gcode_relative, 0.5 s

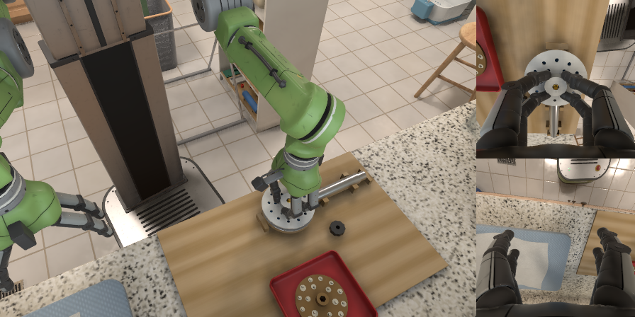R 441 -254 1043, 0 0 -100, 0 100 0, 126, tips 18 -74 147, 18 74 147, -18 74 147, -18 -74 147. L 530 143 925, -1 1 -100, -99 13 1, 14, tips 18 15 145, 18 -14 145, -18 -15 145, -18 15 145. Camera 759 -141 1531, -50 34 -80, 56 83 1

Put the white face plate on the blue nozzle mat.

T2 G91 G1 X-0.5 Y-0.5 Z-11.6 A0.0 B0.0 C0.0 S0.0
